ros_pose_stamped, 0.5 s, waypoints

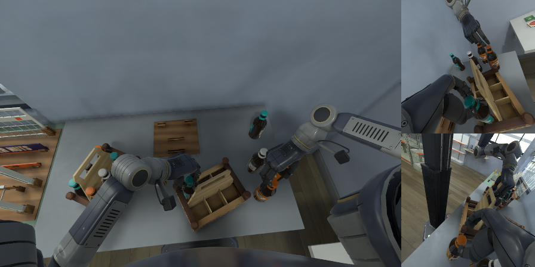R 262 -276 229, -31 -5 -95, -18 98 1, 48, tips 15 15 124, 24 78 125, 6 78 125, -10 41 66, -21 39 59. L 288 10 227, -9 -10 -99, -54 84 -3, 19, tips 16 -26 124, 24 -60 125, 7 -60 125, -10 -43 56, -22 -42 51. Base. Head -6 60. Camera 99 -8 855, 49 -5 -87, -10 -99 0
right_pose: {position: {x: 0.2622, y: -0.2761, z: 0.2288}, orientation: {x: 0.088, y: -0.984, z: 0.010, w: 0.157}}
right_gripper: {position: 0.0482}
right_thumb: {thumb_x: 0.0149, thumb_y: 0.0152, thumb_z: 0.1240}
right_index: {index_x: 0.0237, index_y: 0.0784, index_z: 0.1252}
right_middle: {middle_x: 0.0061, middle_y: 0.0784, middle_z: 0.1250}
right_ring: {ring_x: -0.0102, ring_y: 0.0405, ring_z: 0.0661}
right_little: {little_x: -0.0211, little_y: 0.0394, little_z: 0.0595}
left_pose: {position: {x: 0.2881, y: 0.0095, z: 0.2273}, orientation: {x: 0.277, y: -0.958, z: 0.034, w: 0.058}}
left_gripper: {position: 0.0187}
left_thumb: {thumb_x: 0.0160, thumb_y: -0.0265, thumb_z: 0.1245}
left_index: {index_x: 0.0242, index_y: -0.0600, index_z: 0.1252}
left_middle: {middle_x: 0.0068, middle_y: -0.0604, middle_z: 0.1251}
left_ring: {ring_x: -0.0101, ring_y: -0.0434, ring_z: 0.0559}
left_little: {little_x: -0.0218, little_y: -0.0416, little_z: 0.0511}
base: {forward: 0.0000, left: 0.0000, turn_left: 0.000}
head: {pan: -0.100, tilt: 1.050}

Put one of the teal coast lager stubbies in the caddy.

right_pose: {position: {x: 0.2621, y: -0.2762, z: 0.2288}, orientation: {x: 0.088, y: -0.984, z: 0.010, w: 0.157}}
right_gripper: {position: 0.0485}
right_thumb: {thumb_x: 0.0150, thumb_y: 0.0149, thumb_z: 0.1240}
right_index: {index_x: 0.0236, index_y: 0.0786, index_z: 0.1252}
right_middle: {middle_x: 0.0061, middle_y: 0.0785, middle_z: 0.1249}
right_ring: {ring_x: -0.0103, ring_y: 0.0407, ring_z: 0.0661}
right_little: {little_x: -0.0208, little_y: 0.0395, little_z: 0.0595}
left_pose: {position: {x: 0.2885, y: 0.0091, z: 0.2157}, orientation: {x: 0.278, y: -0.958, z: 0.034, w: 0.059}}
left_gripper: {position: 0.0040}
left_thumb: {thumb_x: 0.0189, thumb_y: -0.0525, thumb_z: 0.1159}
left_index: {index_x: 0.0217, index_y: -0.0483, index_z: 0.1210}
left_middle: {middle_x: 0.0056, middle_y: -0.0455, middle_z: 0.1173}
left_ring: {ring_x: -0.0104, ring_y: -0.0429, ring_z: 0.0560}
left_little: {little_x: -0.0211, little_y: -0.0408, little_z: 0.0518}
base: {forward: 0.0001, left: 0.0000, turn_left: 0.000}
head: {pan: -0.102, tilt: 1.049}
